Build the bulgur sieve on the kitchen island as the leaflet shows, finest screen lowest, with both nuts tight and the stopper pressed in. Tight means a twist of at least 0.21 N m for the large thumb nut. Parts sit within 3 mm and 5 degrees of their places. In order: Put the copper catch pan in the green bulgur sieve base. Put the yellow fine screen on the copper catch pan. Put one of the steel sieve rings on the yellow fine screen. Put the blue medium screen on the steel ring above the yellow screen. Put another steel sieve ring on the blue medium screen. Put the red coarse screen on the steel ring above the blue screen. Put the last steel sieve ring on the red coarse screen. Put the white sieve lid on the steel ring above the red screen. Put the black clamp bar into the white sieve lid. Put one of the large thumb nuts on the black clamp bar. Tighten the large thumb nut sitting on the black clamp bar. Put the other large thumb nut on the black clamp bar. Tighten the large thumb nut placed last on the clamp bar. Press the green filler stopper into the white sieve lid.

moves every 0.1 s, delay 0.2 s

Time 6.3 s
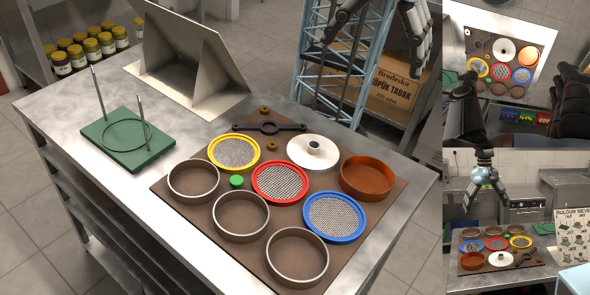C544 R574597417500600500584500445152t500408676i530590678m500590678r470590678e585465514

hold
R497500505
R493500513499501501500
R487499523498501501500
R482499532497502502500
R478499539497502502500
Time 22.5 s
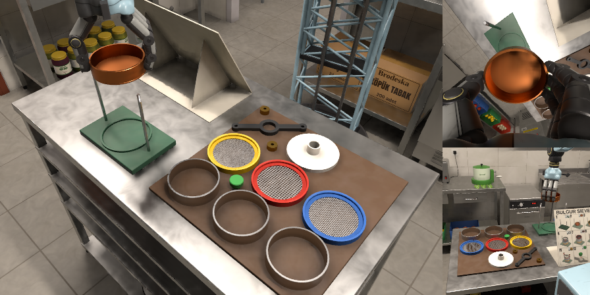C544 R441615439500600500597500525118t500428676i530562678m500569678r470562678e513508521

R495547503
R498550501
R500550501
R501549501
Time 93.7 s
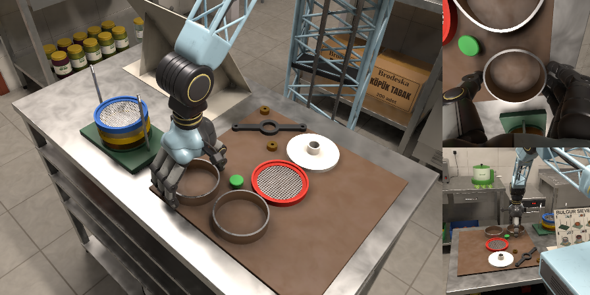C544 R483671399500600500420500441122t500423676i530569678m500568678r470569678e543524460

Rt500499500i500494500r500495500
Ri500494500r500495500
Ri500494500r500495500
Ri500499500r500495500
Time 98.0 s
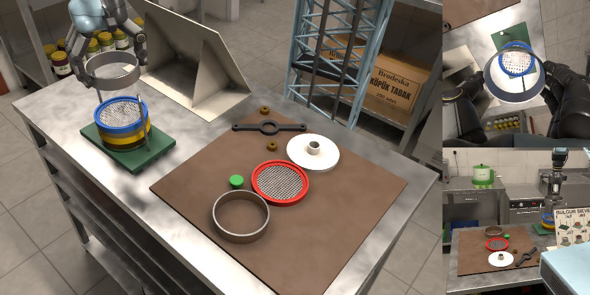C544 R436623442500600500411500455117t500427675i530560678m500567678r470561678e525496489

R499530500
R500525501
R500520501500500500500
R500515500
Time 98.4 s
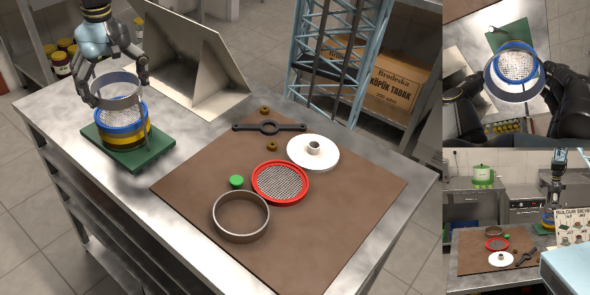C544 R436637442500600500411500455117t500427675i530560678m500567678r470561678e522503485

R499511500
R500508500
R500504500
hold
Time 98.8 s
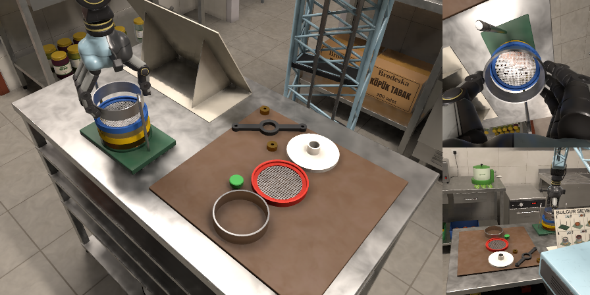C544 R435644443500600500411500455117t500427675i530560678m500567678r470561678e520507484

hold
hold
R500501500
R500503500
R501505500
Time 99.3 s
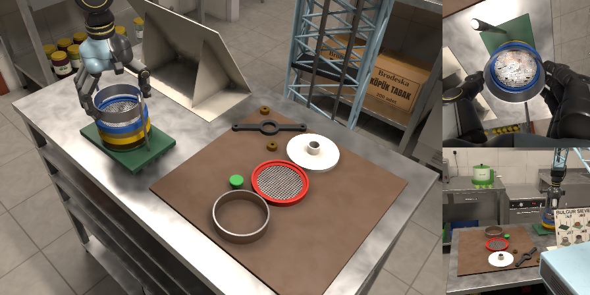C544 R435645442500600500411500455117t500427675i530560678m500567678r470561678e519508484

R501505500
R501504500
R500504500
R500503500
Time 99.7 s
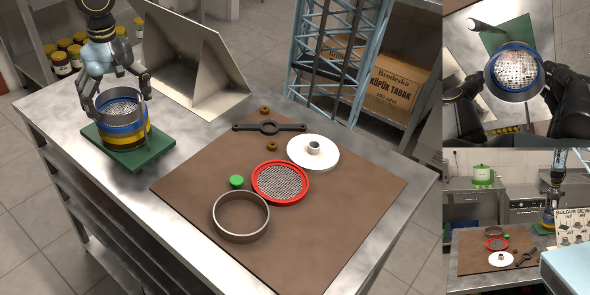C544 R436647442500600500411500455117t500427675i530560678m500567678r470561678e519509484

R500503500
R500502500
R500502501
R500502501
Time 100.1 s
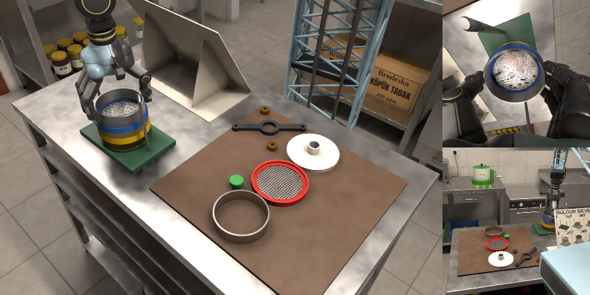C544 R436648442500600500411500455117t500427675i530560678m500567678r470561678e519510483

R500503500
R500503500
R500503500
R500499500
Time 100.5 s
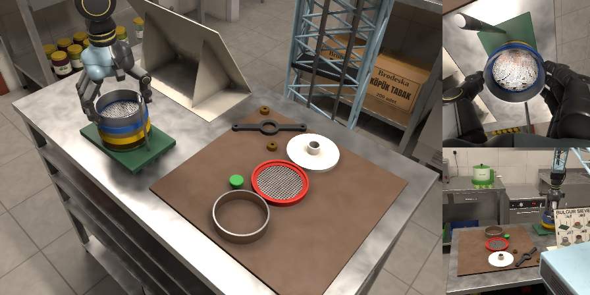C544 R436649442500600500411500455117t500427675i530560678m500567678r470561678e518510483

hold
hold
hold
hold
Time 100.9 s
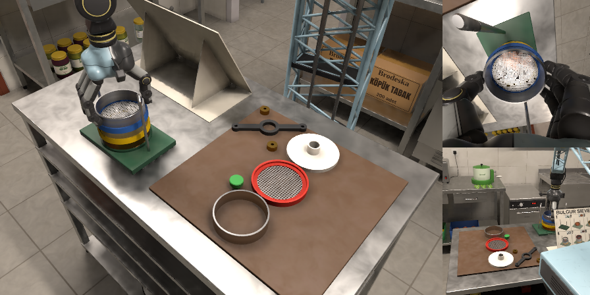C544 R435650442500600500411500455117t500427675i530560678m500567678r470561678e518510483

hold
R500500500t500516502i500491500m500491501r500491500
Rt500507501i500496500m500496500r500496500
Rt500499500i500501500m500501500r500501500
hold
Ri500501500m500501500r500501500
Rt500499500i500501500m500501500r500501500
Rt500498500i500502500m500502500r500502500
Rt500496500i500508500m500506500r500508500
Rt500494500i500513500m500508500r500512500
Rt500494500i500514500m500510500r500513500
Rt500493501i500513500m500510500r500512500
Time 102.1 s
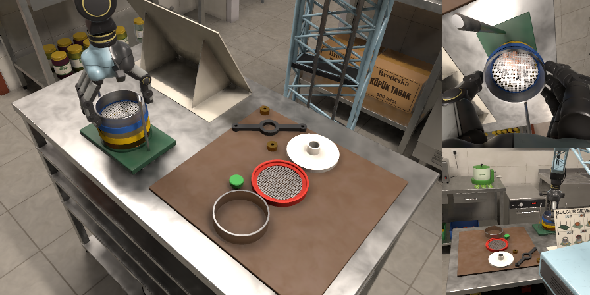C544 R435650442500600500411500455125t500423675i530564678m500571678r470565678e518511483

Rt500495502i500510500m500508501r500511500
Rt500493501i500508500m500507500r500508500
Rt500497500m500503500
hold
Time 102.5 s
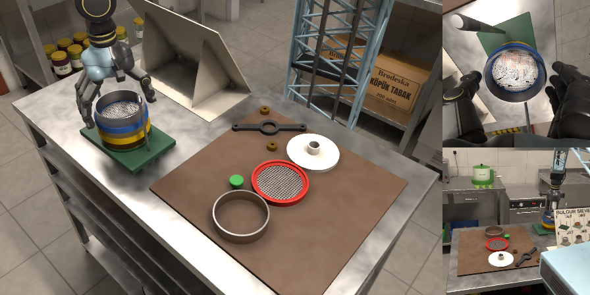C544 R435650442500600500411500455146t500415676i530582678m500584678r470582678e518511483

hold
hold
hold
R500495501
R500488501
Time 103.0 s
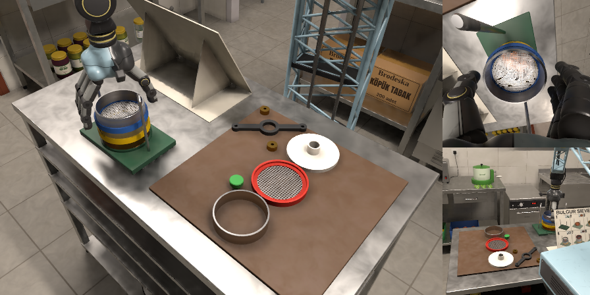C544 R435650442500600500411500455151t500412676i530586678m500586678r470586678e518511483

R500479501
R501473500
R501466499
R501461500
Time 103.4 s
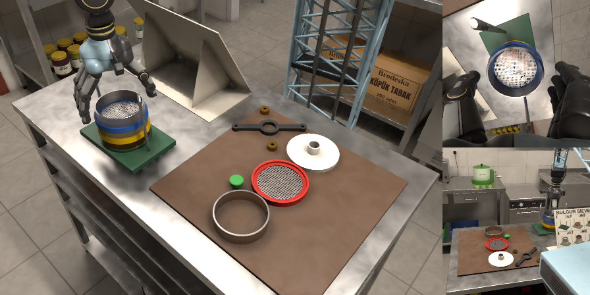C544 R435644443500600500411500455151t500412676i530586678m500586678r470586678e519508484

R502457500
R504456499
R509461496500497500500
R515469494500493500500
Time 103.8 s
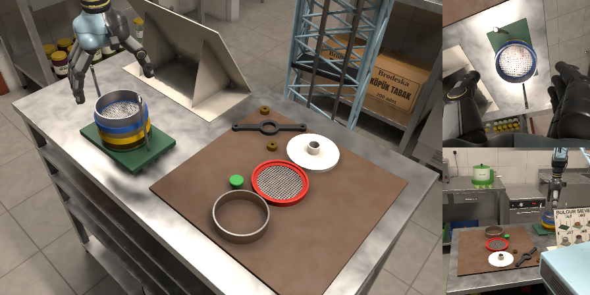C544 R436628442500600500411500455151t500412676i530586678m500586678r470586678e523499487

R523481491501488499500
R530490488501485499500
R535496485500483500500
R536498484500482500500
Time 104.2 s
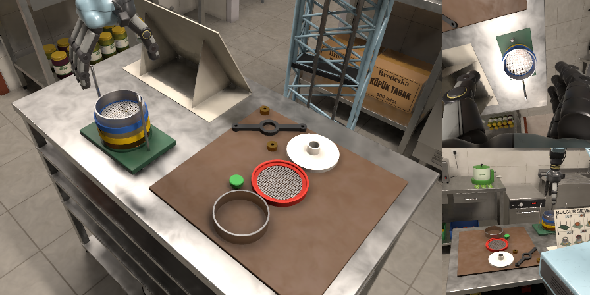C544 R443617440500600500416500445151t500412676i530586678m500586678r470586678e529491490

R537498484500482500500e519489498
R537499483500482500500
R538499483500483500500
R538499484500483499500
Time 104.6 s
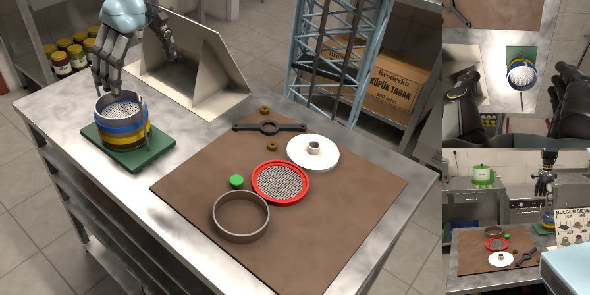C544 R457617433500600499433499426151t500412676i530586678m500586678r470586678e536486490

R538503485500483499500
R539505484500482500500
R540509484500483500500
R541512483500483500500
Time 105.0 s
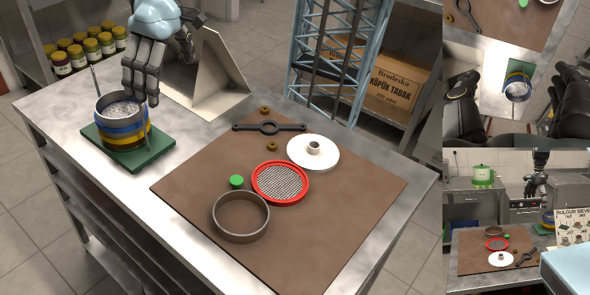C544 R472617427500600499452499412151t500412676i530586678m500586678r470586678e542482490

R540517482500484500500
R541519482500484500500
R541520482500484500500
R541520482500483499500
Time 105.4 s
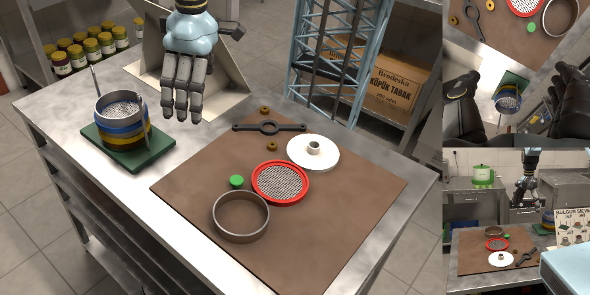C544 R488623420500600499474499403151t500412676i530586678m500586678r470586678e548480488

R541521482500483499500
R541521483500483500500
R542519483500484500500e515507486
R542518483499484500500
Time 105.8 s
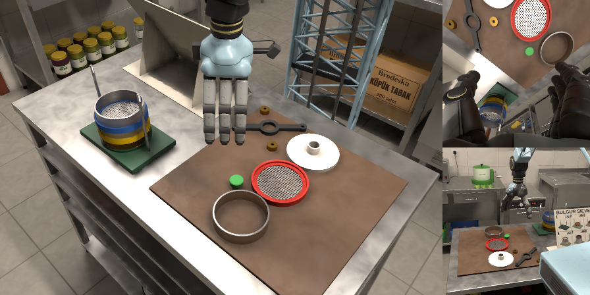C544 R505631412501600500498500400151t500412676i530586678m500586678r470586678e551483484

R542520483499484500500
R541521483500484500500
R538522484500484500500
R533523486500485500500
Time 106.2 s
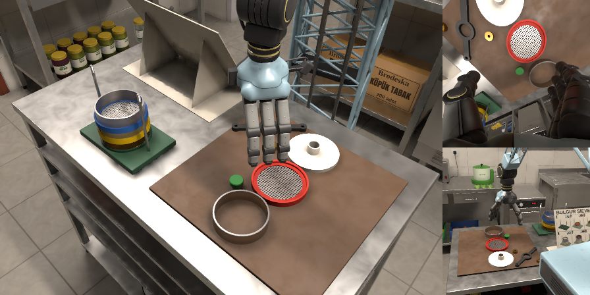C544 R522639405500600499520499402151t500412676i530586678m500586678r470586678e557486478

R523526492499491500500
R514526494499496500500
R507526498
R503524499
